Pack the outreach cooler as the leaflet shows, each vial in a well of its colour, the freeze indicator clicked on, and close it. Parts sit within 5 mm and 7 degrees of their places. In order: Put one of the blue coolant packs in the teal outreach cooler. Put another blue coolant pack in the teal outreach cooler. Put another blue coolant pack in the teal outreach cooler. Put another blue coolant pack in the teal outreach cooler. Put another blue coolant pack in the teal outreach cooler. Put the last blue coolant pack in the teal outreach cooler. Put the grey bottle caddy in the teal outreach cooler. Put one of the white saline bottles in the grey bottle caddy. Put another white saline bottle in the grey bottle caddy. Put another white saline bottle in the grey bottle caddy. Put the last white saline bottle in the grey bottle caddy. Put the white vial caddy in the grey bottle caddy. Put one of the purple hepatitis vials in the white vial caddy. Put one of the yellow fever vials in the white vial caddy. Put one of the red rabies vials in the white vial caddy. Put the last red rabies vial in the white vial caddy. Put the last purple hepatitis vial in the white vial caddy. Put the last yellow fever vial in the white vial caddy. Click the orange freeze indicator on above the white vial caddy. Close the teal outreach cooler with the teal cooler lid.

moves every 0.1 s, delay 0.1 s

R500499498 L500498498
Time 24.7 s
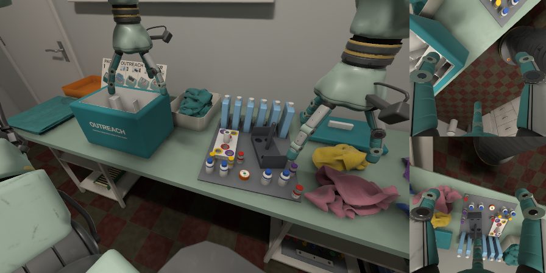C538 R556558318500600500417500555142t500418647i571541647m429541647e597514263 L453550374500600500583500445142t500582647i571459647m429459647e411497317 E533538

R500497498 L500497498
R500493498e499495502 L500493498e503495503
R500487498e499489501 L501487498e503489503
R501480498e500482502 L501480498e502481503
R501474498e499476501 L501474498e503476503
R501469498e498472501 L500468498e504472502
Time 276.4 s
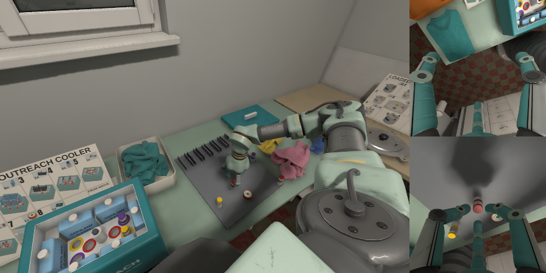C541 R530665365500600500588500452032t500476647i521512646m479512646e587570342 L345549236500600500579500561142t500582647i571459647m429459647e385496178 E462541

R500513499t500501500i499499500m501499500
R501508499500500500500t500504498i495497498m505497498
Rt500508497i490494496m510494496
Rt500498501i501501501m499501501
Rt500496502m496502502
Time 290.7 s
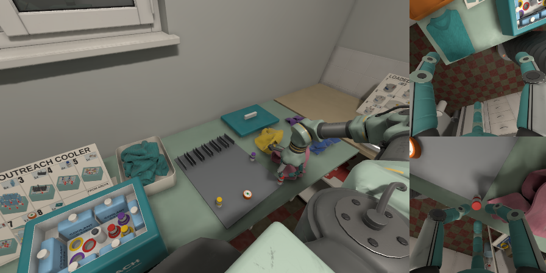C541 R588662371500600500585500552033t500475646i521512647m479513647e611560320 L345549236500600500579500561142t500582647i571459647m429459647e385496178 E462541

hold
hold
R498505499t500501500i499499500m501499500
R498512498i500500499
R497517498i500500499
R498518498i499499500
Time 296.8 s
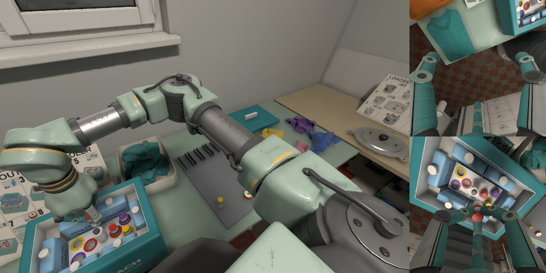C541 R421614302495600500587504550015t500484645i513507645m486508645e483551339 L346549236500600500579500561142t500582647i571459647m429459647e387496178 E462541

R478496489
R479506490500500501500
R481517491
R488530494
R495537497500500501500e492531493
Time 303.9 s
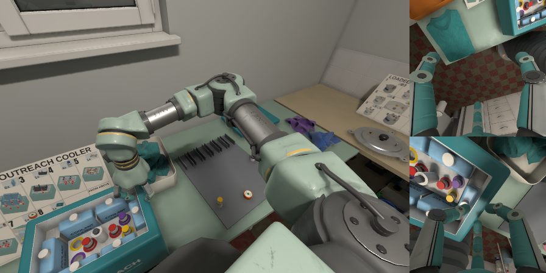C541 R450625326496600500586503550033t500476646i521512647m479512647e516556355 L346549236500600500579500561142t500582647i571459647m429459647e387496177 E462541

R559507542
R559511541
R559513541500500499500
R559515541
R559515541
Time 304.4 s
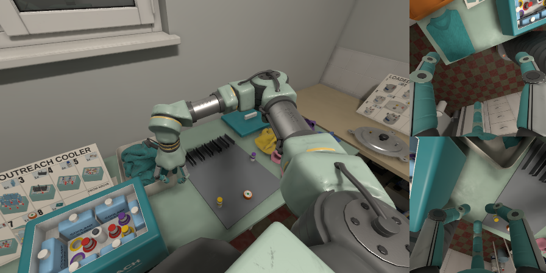C541 R473628343497600500586503551033t500476646i521512647m479512647e544556357 L345549235500600500579500561142t500582647i571459647m429459647e386496177 E462541

R559515541
R559515541501499499500
R559515541
R559516541
R559516541500500499500
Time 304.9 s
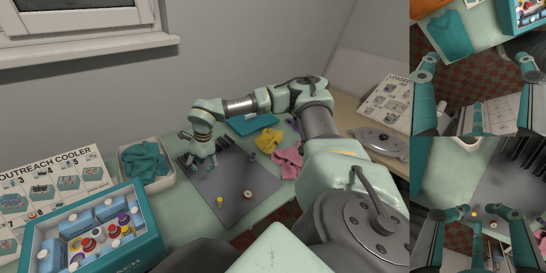C541 R497635360497600500586502551033t500476646i521512647m479512647e567558352 L345549236500600500579500561142t500582647i571459647m429459647e386496177 E462541

R558516540
R558515541500500499500
R558515540
R558515541
R558515540
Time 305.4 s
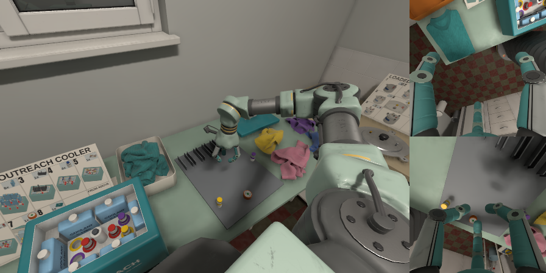C541 R521642377498600500586502551033t500476646i521512647m479512647e581560346 L345549236500600500579500561142t500582647i571459647m429459647e386496177 E462541

R558515541501499499500
R558515541
R558515540
R556514539
R553514536500500499500
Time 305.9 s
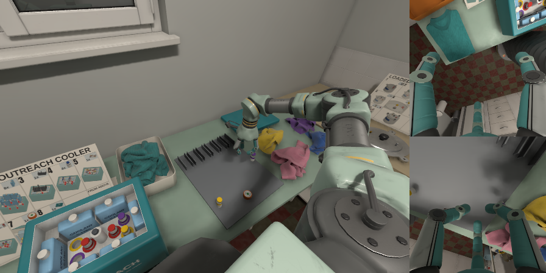C541 R548650396499600500585501552033t500476646i521512647m479512647e586563343 L345549236500600500579500561142t500582647i571459647m429459647e385496178 E462541

R543517531
R533521523
R520522513
R510519506
R504513501
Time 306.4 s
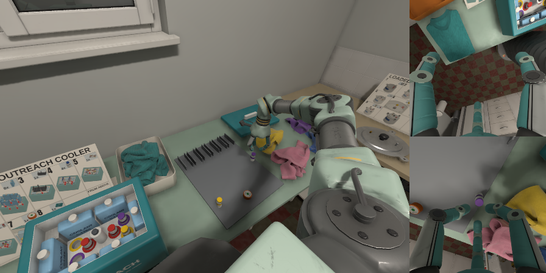C541 R563658407500600499586501552033t500476646i521512647m479512647e579569346 L345549236500600500579500561142t500582647i571459647m429459647e385496177 E462541

R502508499
hold
R500501499
R499500499
hold
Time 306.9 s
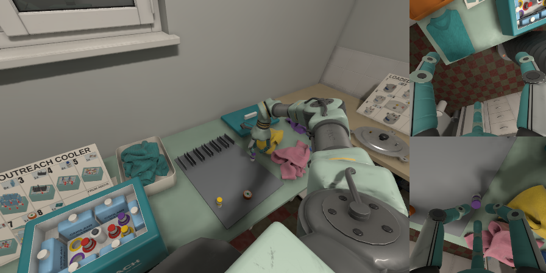C541 R564662407500600500585500552033t500476646i521512647m479512647e579570346 L345549236500600500579500561142t500582647i571459647m429459647e385496177 E462541

hold
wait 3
R500498498
R499497498
hold
hold
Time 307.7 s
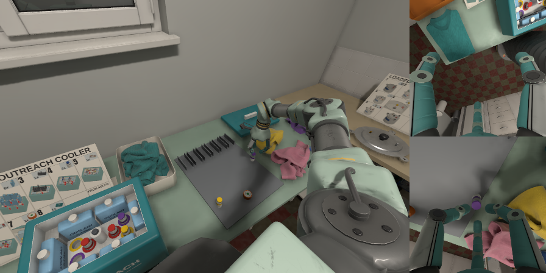C541 R563662407500600500585500552033t500476646i521512647m479512647e579571346 L345549236500600500579500561142t500582647i571459647m429459647e385496177 E462541

hold
R498505498501500500500
R496511497t500501500i498499500m501499500
R495517497i499500500m501500500
R497518498i499499500
R499516499m501500500
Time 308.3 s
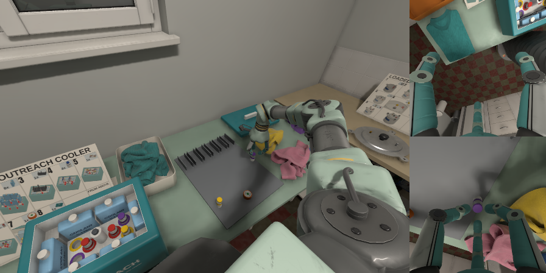C541 R562665407500600500585500552031t500476646i520512647m479512647e578572346 L345549236500600500579500561142t500582647i571459647m429459647e385496177 E462541

R500513499
hold
R500503498
hold
Rt500504500i496498500m503498500
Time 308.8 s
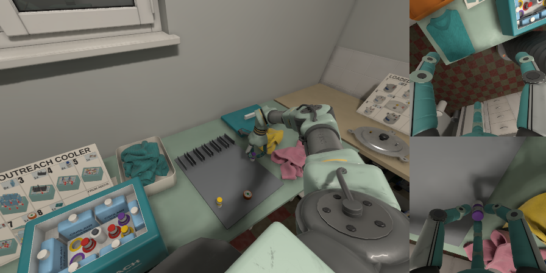C541 R562670407500600500585500552030t500477646i520511647m480512647e575576347 L345549236500600500579500561142t500582647i571459647m429459647e386496177 E462541

Ri495498500m504497500
Rt500505500i495498500m504497500
Rt500505500i496498500m504497500
Rt500502500i499499500m502499500
Rt500503499i494497498m505497498
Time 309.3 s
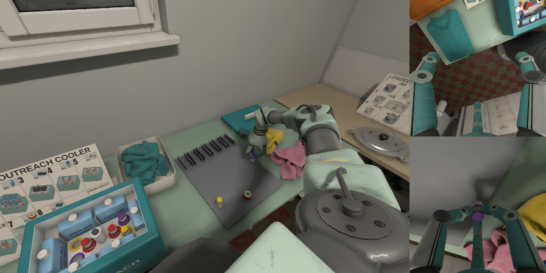C541 R562670407500600500585500552020t500482646i515509647m484509647e575576347 L345549236500600500579500561142t500582647i571459647m429459647e385496177 E462541

Rt500507496i489493494m511494494
Rt500512494i483490490m516491491
R500496499
R499488498i485492491
R497477496
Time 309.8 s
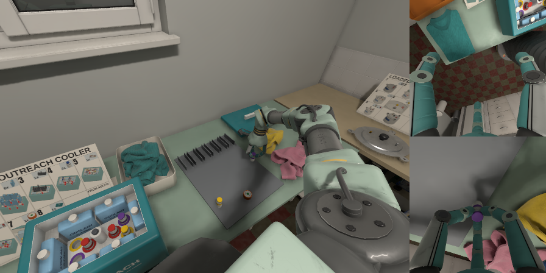C541 R562670407500600500585500552015t500484646i513507646m486507646e575576347 L345549236500600500579500561142t500582647i571459647m429459647e385496177 E462541

R488467489500503500500
R478462481500506500500e518472496
R464464471499509500500
R454469464499511500500
R448473459499513500500
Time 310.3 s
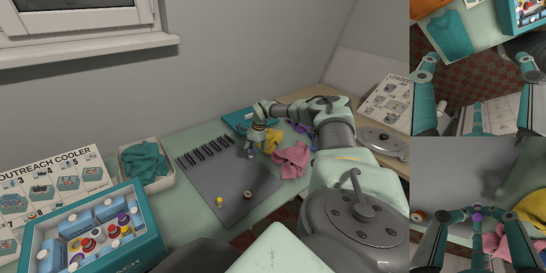C541 R556659402500600500588500547015t500484646i513508646m486507646e582567345 L345549236500600500579500561142t500582647i571459647m429459647e385496177 E462541

R446474458499514500500
R445474457499514500500
R446474457498514501500
R446474457498514501500
R446474457498514500500i486491492m514492492
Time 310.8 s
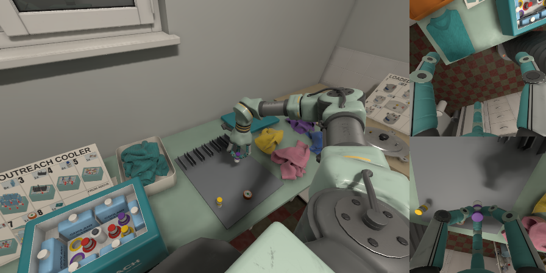C541 R534649386500600499595500530015t500484646i513508646m486507646e584562344 L345549236500600500579500561142t500582647i571459647m429459647e386496178 E462541

R445474457498514500500
R445474457499514500500e473493514
R445474457499514500500e468493515
R446475457499514500500e463492516
R446475457498514500500
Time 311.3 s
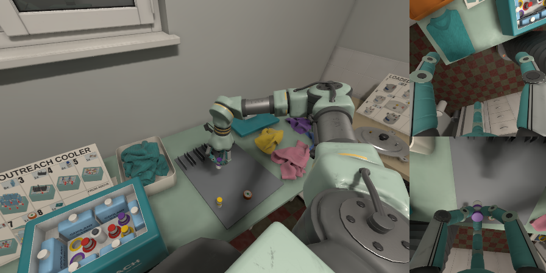C541 R508637367500600497600501509015t500484646i513507646m486507646e573559350 L345549236500600500579500561142t500582647i571459647m429459647e386496178 E462541

R446475457498514500500
R446475457498514500500
R446475457498514500500
R447475457498514500500
R447474458498514500500
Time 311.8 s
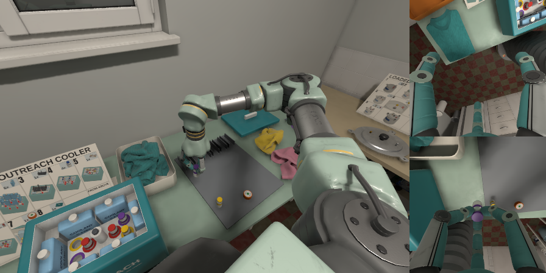C541 R488628351499600495600500491015t500484646i513507646m486507646e558557355 L345549236500600500579500561142t500582647i571459647m429459647e386496178 E462541

R447474458499514500500
R447475459499514500500
R450478460499513500500
R455482464498512500500
R462487469498510500500
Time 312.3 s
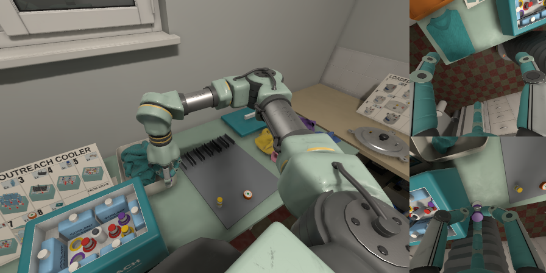C541 R466618335499600494596499471015t500484646i513507646m486507646e534555357 L345549236500600500579500561142t500582647i571459647m429459647e386496177 E462541

R470493475499508500500
R477497481499507500500
R482499484499505500500
R479499482499506500500
R472500477499507500500
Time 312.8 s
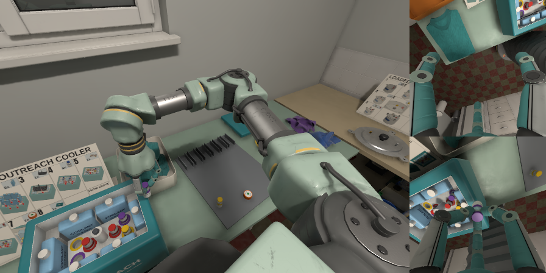C541 R452616325499600492592498460015t500484646i513507646m486507646e519555356 L345549236500600500579500561142t500582647i571459647m429459647e386496177 E462541

R460500469499510500500
R452499462499512500500
R446497457499514499500
R444494456499515499500
R444491456499515499500
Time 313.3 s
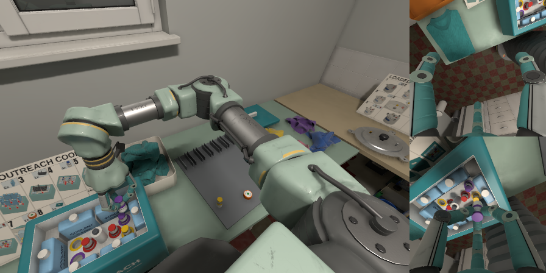C541 R436616312498600491585497447015t500484646i513507646m486507646e499557349 L345549235500600500579500561142t500582647i571459647m429459647e386496177 E462541

R446489457498514500500
R450490459498513500500
R456494463498512500500
R465505471499510500500i487491492m513491492
R474518479500507500500
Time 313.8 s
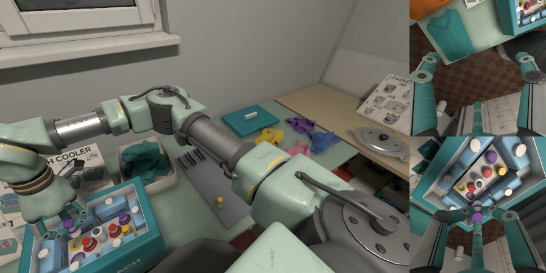C541 R413613295498599489573494432015t500484646i513507646m486507646e477556334 L346549236500600500579500561142t500582647i571459647m429459647e387496178 E462541

R485532488500504501500
R494539494
R500541498
R502539499
R502532499
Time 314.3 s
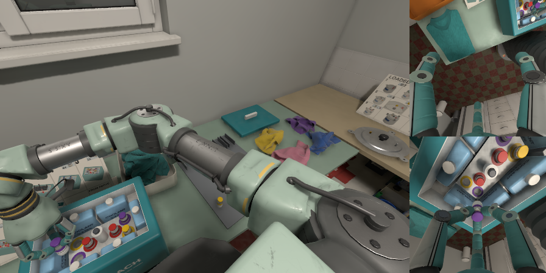C541 R406625290497599489568494427015t500484646i513507646m486507646e471565328 L346549236500600500579500561142t500582647i571459647m429459647e387496178 E462541

R501525499500500500500
R501516499
R501509500
R502504500
R502502500
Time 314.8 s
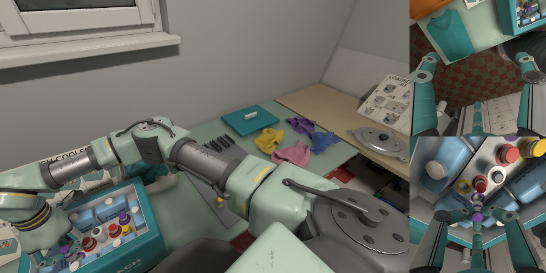C541 R405636289498599489568493427015t500484646i513507646m486507646e471572327 L346549236500600500579500561142t500582647i571459647m429459647e387496178 E462541

hold
R502500500
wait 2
R502499500
hold
R503499501
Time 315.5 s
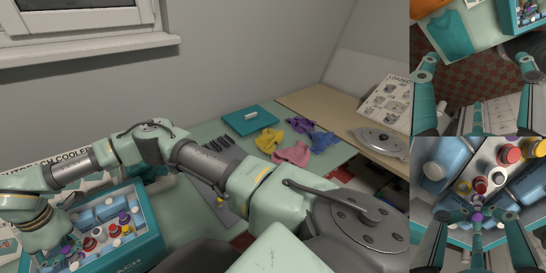C541 R406636290497599489568493427015t500484646i513507646m486507646e471572327 L346549236500600500579500561142t500582647i571459647m429459647e387496178 E462541

R504499501
Re500505499
hold
R502499500
hold
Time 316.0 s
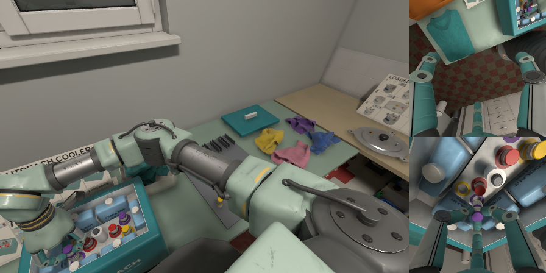C541 R406637290498599489568493427015t500484646i513507646m486507646e471573327 L346549236500600500579500561142t500582647i571459647m429459647e387496178 E462541

hold
R501505499501500500500
R501511499
R501514498
R502512499
R502511499
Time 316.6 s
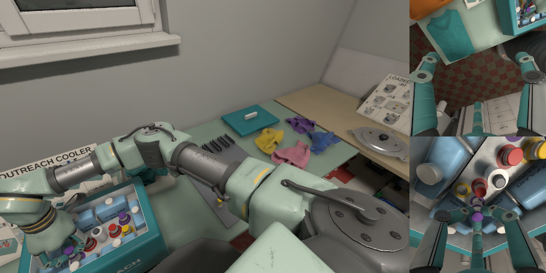C541 R406640290498599490568494427015t500484646i513507646m486507646e471575326 L346549236500600500579500561142t500582647i571459647m429459647e387496178 E462541

R502511500
R502511500
R501509499
hold
hold
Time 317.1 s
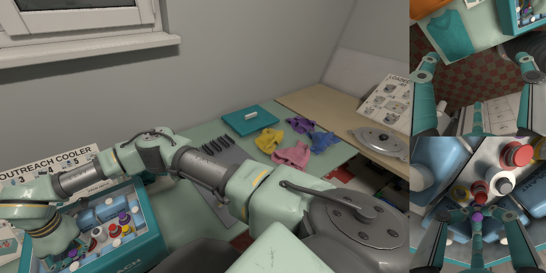C541 R406645290498599490568494427015t500484646i513507646m486507646e471578325 L346549236500600500579500561142t500582647i571459647m429459647e387496178 E462541

hold
R502499500
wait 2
Rt500506497i493495496m507496496
Rt500501500i499500500m501500500
Rt500499500i501501500m499501500
Rt500497500i502501500m498501500
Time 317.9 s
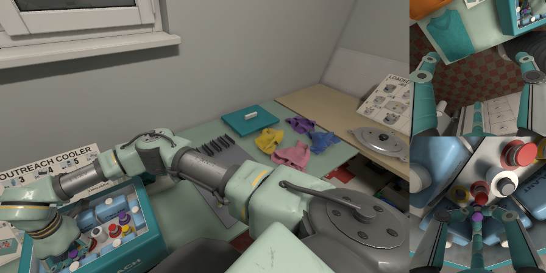C541 R406645289498599490568494427016t500483646i514508646m486507646e471579325 L346549236500600500579500561142t500582647i571459647m429459647e387496178 E462541

Rt500496500i503501500m497501500
hold
Ri503502500m498501500
Rt500499500i503502500m498502500
Rt500499500
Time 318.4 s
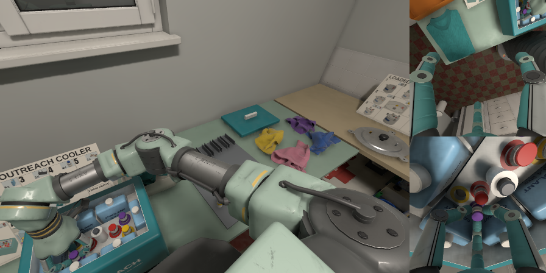C541 R406645290498599490568494427024t500479646i517510646m482509646e471579325 L346549236500600500579500561142t500582647i571459647m429459647e387496178 E462541

hold
R502497499
R502495499m499502501
R502490499
R502484500m499502501
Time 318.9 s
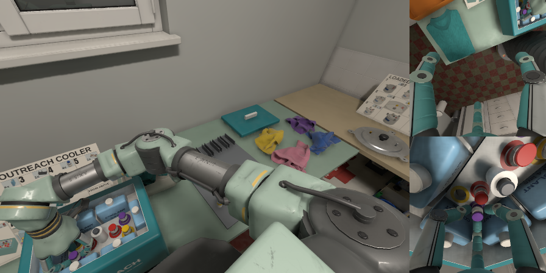C541 R406645289498599490568494427027t500478646i519511646m481510646e471578325 L346549236500600500579500561142t500582647i571459647m429459647e387496178 E462541

R502477500
R501471500
R502464500
R503454500501501500500
R508451503501503500500t500498500i502501500m498501499
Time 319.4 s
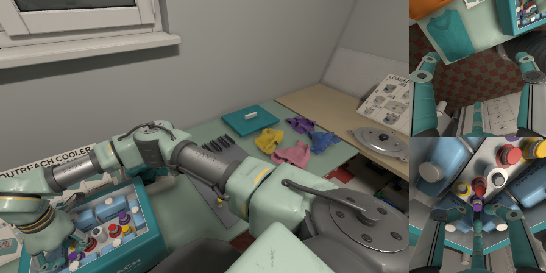C541 R406635290498599490568494427028t500478646i519511646m481512647e471570327 L346549236500600500579500561142t500582647i571459647m429459647e387496178 E462541

R516454507500506499500
R529468514500511499500m499500500
R542482521500516498500i501501500
R554494527501521498500
R562500531501524497500e549510537
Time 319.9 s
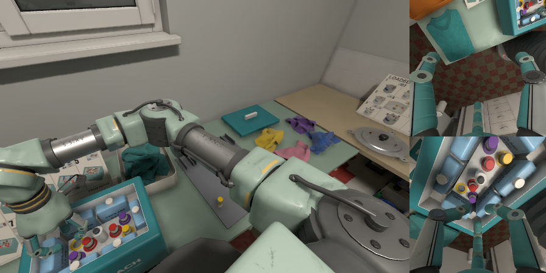C541 R416620295497600491558494418032t500476646i521512646m479512647e480563337 L346549236500600500579500561142t500582647i571459647m429459647e387496178 E462541

R566502533501525497500e553513535
R567503533501526497500
R567503533501526497500
R566503533501526497500
R567504532501526497500
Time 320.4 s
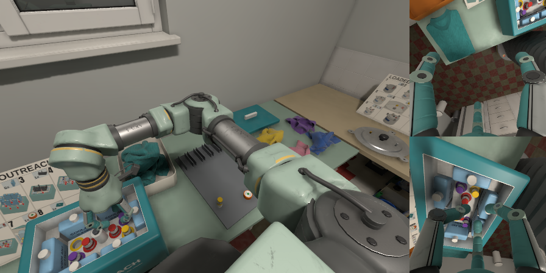C541 R442622308498600493524494403032t500476646i521512646m479512647e505568351 L346549236500600500579500561142t500582647i571459647m429459647e386496177 E462541

R567506533502526498500
R566510532502526498500
R565515532502526498500
R563521531501525498500
R561528530501524498500
